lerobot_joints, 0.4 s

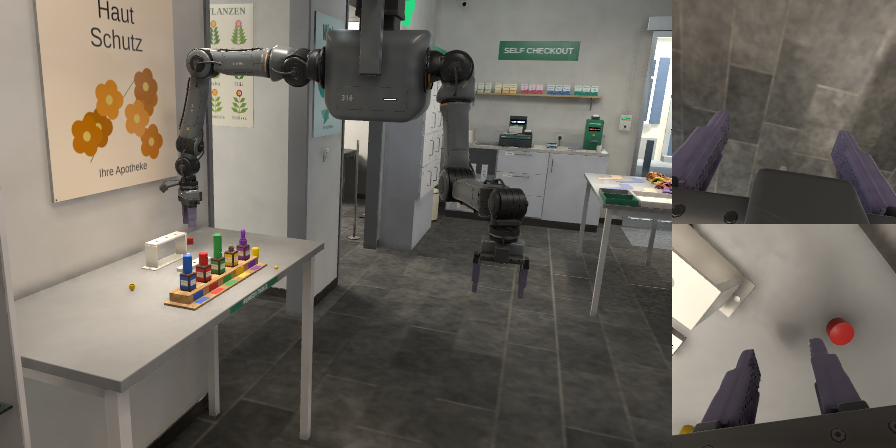R joints -19 97 -74 88 3 8 -49, 37 -671 983, 0 0 -100, -63 -77 0, 46. L joints 11 4 22 87 -1 -98 -22, 465 420 1026, 0 0 -100, 0 -100 0, 94. Torso joints 697. Base. Camera 1745 386 1473, -93 -27 -24, -29 96 3
{"right_j1.pos": -18.7, "right_j2.pos": 96.5, "right_j3.pos": -74.4, "right_j4.pos": 87.8, "right_j5.pos": 3.0, "right_j6.pos": 8.3, "right_j7.pos": -48.5, "right_grip.pos": 49, "left_j1.pos": 10.5, "left_j2.pos": 4.2, "left_j3.pos": 22.1, "left_j4.pos": 87.0, "left_j5.pos": -1.0, "left_j6.pos": -98.3, "left_j7.pos": -21.5, "left_grip.pos": 100, "t1.pos": 696.5, "forward.pos": 0.0, "left.pos": 0.0, "turn_left.pos": 0.0}

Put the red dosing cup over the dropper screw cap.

{"right_j1.pos": -22.0, "right_j2.pos": 86.1, "right_j3.pos": -76.9, "right_j4.pos": 70.5, "right_j5.pos": 9.0, "right_j6.pos": 15.7, "right_j7.pos": -65.7, "right_grip.pos": 49, "left_j1.pos": 10.6, "left_j2.pos": 4.2, "left_j3.pos": 22.1, "left_j4.pos": 87.0, "left_j5.pos": -1.0, "left_j6.pos": -98.3, "left_j7.pos": -21.5, "left_grip.pos": 100, "t1.pos": 696.6, "forward.pos": 0.0, "left.pos": 0.0, "turn_left.pos": 0.0}
